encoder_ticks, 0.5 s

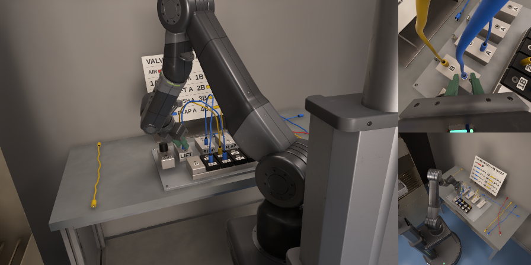R joints -41 45 96 -48 47 121, 549 209 65, 39 -37 -84, -69 -72 0, 27. Torso joints 465. Base. Camera -451 244 523, 92 -9 -38, -13 -99 -7
1580,2560,3141,1503,2579,3426,27,465,0,0,2048

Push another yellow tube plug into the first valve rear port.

1567,2543,3135,1525,2600,3411,30,465,0,0,2048
